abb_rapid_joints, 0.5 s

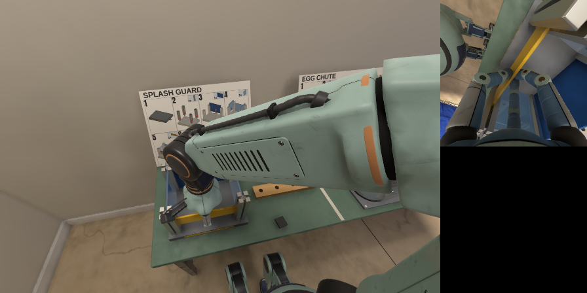R joints -40 -7 126 -8 55 45, 239 196 108, -4 -2 -100, 100 0 -4, 1, tips 0 -10 146, 5 5 146, -6 5 145. Torso joints 145. Base. Head -12 48. Camera 61 194 574, 65 -14 -74, -21 -98 0
MoveAbsJ [-39.8,-6.6,125.8,-8.5,54.6,44.6], vmax, fine, tool0;
g_MoveTo 0.9;
Set_thumb [0.0,-10.4,146.5];
Set_index [5.4,5.0,145.6];
Set_middle [-5.7,5.0,145.0];
Set_torso [145.3];
Set_base [0.0,0.0,0.0];
Set_head [-11.9,48.0];

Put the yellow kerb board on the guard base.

MoveAbsJ [-39.2,-3.5,128.7,-9.1,48.6,45.1], vmax, fine, tool0;
g_MoveTo 8.1;
Set_thumb [0.0,7.2,136.5];
Set_index [-12.6,-7.8,130.8];
Set_middle [12.1,-7.1,132.0];
Set_head [-11.7,48.0];
